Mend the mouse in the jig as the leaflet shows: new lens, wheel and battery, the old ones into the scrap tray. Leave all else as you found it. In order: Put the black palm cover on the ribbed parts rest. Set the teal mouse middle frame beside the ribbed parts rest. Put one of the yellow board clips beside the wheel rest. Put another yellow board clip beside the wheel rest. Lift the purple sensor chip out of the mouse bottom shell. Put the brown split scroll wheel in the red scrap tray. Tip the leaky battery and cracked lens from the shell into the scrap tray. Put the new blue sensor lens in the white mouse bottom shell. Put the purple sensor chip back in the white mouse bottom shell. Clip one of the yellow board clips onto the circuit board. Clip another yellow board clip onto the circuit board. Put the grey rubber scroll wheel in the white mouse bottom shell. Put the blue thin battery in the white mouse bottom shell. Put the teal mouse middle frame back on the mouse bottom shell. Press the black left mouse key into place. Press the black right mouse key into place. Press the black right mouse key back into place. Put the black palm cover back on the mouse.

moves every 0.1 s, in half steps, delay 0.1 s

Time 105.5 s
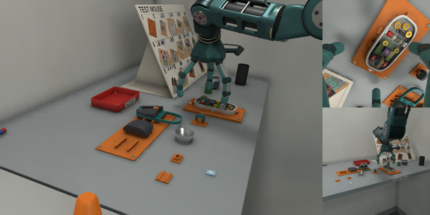C522 R534566449504600499467500406122t500431652i560534652m440535653e578505393

R501500498503506505500t500505500i489494500m510494500
R501500496501504504500t500507500i490494500m509495500
R501500498501504503500t500508500i489494500m510494500
Rt500508500i489494499m510494500
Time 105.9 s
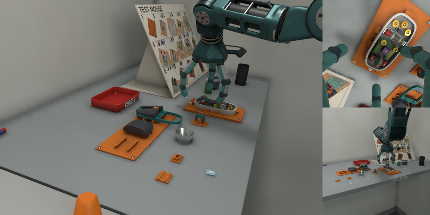C522 R534566449500600500463500407098t500438653i547527652m451528653e579506392

R500500500500500500500t500508500i490494495m510494498
Rt500509500i490494490m510494493
Rt500509500i489494486m510494488
Rt500511497i490494489m511494486
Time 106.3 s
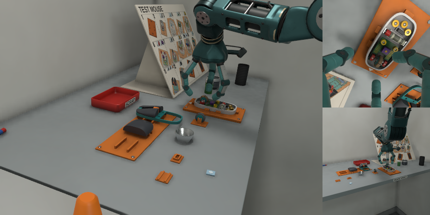C522 R534566449500600500462500407070t500449653i533519645m465520648e580506392

Rt500512492i491495494m510494491
Rt500512488i497498498m508495495
Rt500512487i496498499m502499498
Rt500510491m503498499
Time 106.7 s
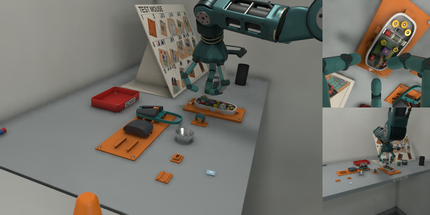C522 R534566449500600500462500407044t500464643i524514637m476514637e580506392

Rt500508496
Rt500503501m501500500
Rt500496503i496498498m503498498
Rt500493502i499500500m500500501
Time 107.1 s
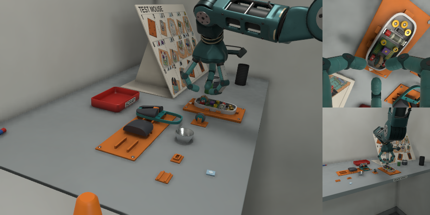C522 R534566449500600500462500407036t500472638i522513636m478513636e580506392

R501498498t500501498
R503496497503498499500t500506497i500500501m500500501
R507496492504494495500t500508497i497498499m503498498
R513498487507490492500t500504499i501501500m500500499
